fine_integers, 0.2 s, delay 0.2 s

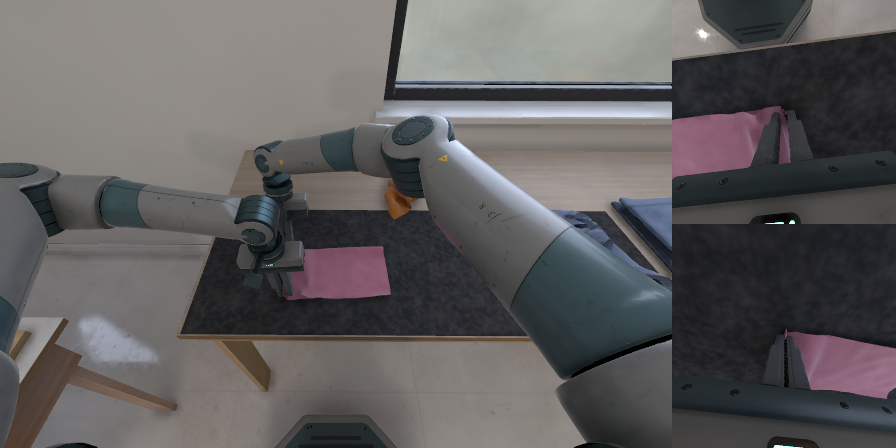R 569 130 19, -33 -4 -94, 5 -100 3, 2. L 461 126 16, 0 -5 -100, -3 100 -5, 13. Base. Head 0 49. Camera 133 2 639, 66 0 -75, 0 -100 0
56928,12992,1877,30637,648,-5176,247,46073,12589,1610,-501,31374,-805,1253,0,0,0,-3,8512

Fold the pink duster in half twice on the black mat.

56921,12820,1578,30576,652,-5143,0,45946,12943,1416,-499,31377,-717,653,5,7,1,-8,8509
